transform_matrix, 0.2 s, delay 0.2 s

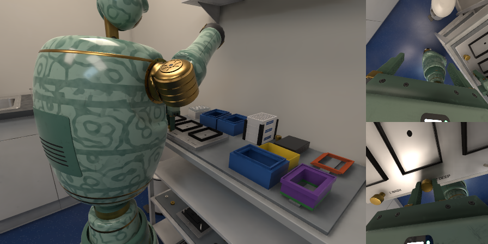R 381 5 55, 1 0 -100, -43 -90 0, 26. L 380 346 219, 0 0 -100, 29 -96 0, 110. Base. Camera -361 -533 400, 80 50 -33, 53 -85 1
right matrix: 0.904 -0.427 0.008 0.381 -0.427 -0.904 -0.002 0.005 0.008 -0.002 -1.000 0.055; gripper: 0.026
left matrix: 0.958 0.288 0.005 0.380 0.288 -0.958 0.004 0.346 0.006 -0.002 -1.000 0.219; gripper: 0.110
base: 0.000 0.000 0.000

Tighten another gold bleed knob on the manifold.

right matrix: 0.636 -0.772 0.019 0.382 -0.772 -0.636 0.008 0.005 0.006 -0.019 -1.000 0.056; gripper: 0.013
left matrix: 0.958 0.288 0.004 0.380 0.288 -0.958 0.004 0.346 0.005 -0.002 -1.000 0.218
